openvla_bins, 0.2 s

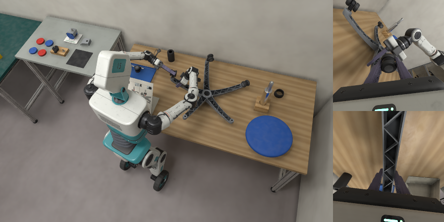R 99 -221 2094, -37 25 90, -44 80 -41, 39. L 59 -290 2005, 83 55 0, -5 7 -100, 49. Base. Camera 1806, -9 -49 -87

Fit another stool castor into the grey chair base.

128 128 128 128 128 128 55 129 126 130 136 129 128 78 128 128 128
